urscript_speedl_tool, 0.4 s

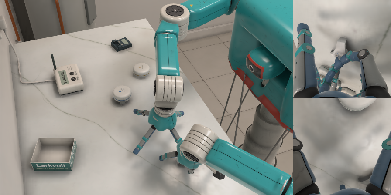R 36 790 647, -8 99 8, 72 12 -69, 126, tips 0 -105 99, 104 0 101, 0 105 98, -104 0 100. L 116 780 558, 0 89 46, 4 46 -89, 0, tips 0 4 110, 83 0 119, 0 -4 110, -75 0 122. Camera 811, 0 70 72, 100 0 0

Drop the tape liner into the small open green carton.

speedl(in_tool([0.000, 0.000, 0.000, 0.00, 0.00, 0.00]), a=5) # right
rq_move(0) # right
set_thumb([0.000, 0.000, 0.000]) # right
set_index([0.000, 0.000, 0.000]) # right
set_middle([0.000, 0.000, 0.000]) # right
set_ring([0.000, 0.000, 0.000]) # right
speedl(in_tool([-0.001, -0.001, -0.006, 0.00, 0.00, 0.00]), a=5) # left
rq_move(255) # left
set_thumb([0.000, 0.000, 0.000]) # left
set_index([0.000, 0.000, 0.000]) # left
set_middle([0.000, 0.000, 0.000]) # left
set_ring([0.000, 0.000, 0.000]) # left
